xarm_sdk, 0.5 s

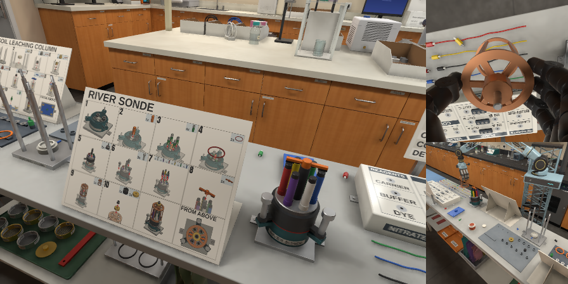R 280 -836 223, 0 0 -100, 46 89 0, 97, tips 0 -60 176, 30 50 178, 0 60 178, -30 51 178. Base. Camera 3 -413 480, 86 6 -51, 11 -99 6
arm.set_servo_cartesian([280.5, -835.9, 223.0, -179.9, 0.2, 152.4])
arm.set_gripper_position(539)
arm.move_thumb(0.0, -60.2, 175.8)
arm.move_index(30.3, 50.3, 177.9)
arm.move_middle(0.0, 59.7, 178.0)
arm.move_ring(-30.3, 50.9, 178.0)
base.move(0.0, 0.0, 0.0)

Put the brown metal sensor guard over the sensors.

arm.set_servo_cartesian([301.3, -801.1, 299.6, -180.1, -0.1, 162.1])
arm.set_gripper_position(456)
arm.move_thumb(0.0, -36.7, 174.0)
arm.move_index(30.3, 38.0, 176.9)
arm.move_middle(0.0, 44.9, 178.1)
arm.move_ring(-30.3, 38.4, 177.0)
